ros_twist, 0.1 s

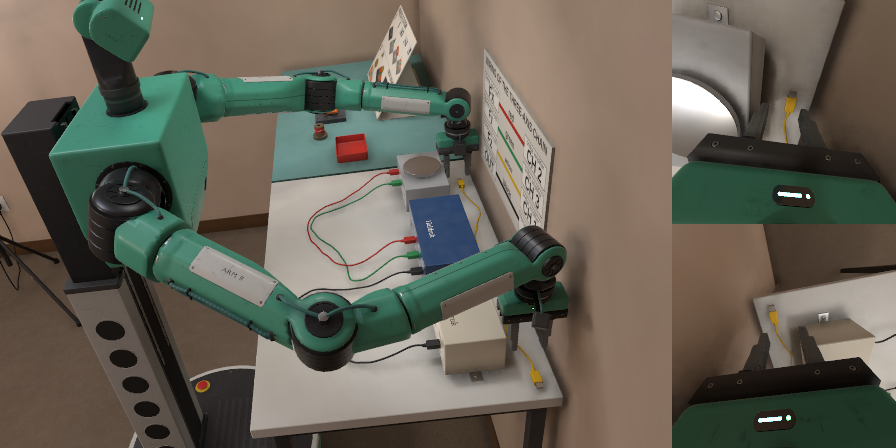R 759 -344 116, 0 0 -100, -100 0 0, 44. L 775 370 49, 0 0 -100, 100 0 0, 45. Base. Camera 471 -1113 983, -3 81 -58, 99 -4 -12

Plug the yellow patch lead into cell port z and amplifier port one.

right_twist: {linear: {x: 0.022, y: 0.003, z: -0.049}, angular: {x: -0.01, y: -0.20, z: 0.00}}
right_gripper: {position: 0.040}
left_twist: {linear: {x: 0.000, y: 0.000, z: 0.000}, angular: {x: 0.00, y: 0.00, z: 0.00}}
left_gripper: {position: 0.045}
cmd_vel: {linear: {x: 0.000, y: 0.000}, angular: {z: 0.00}}
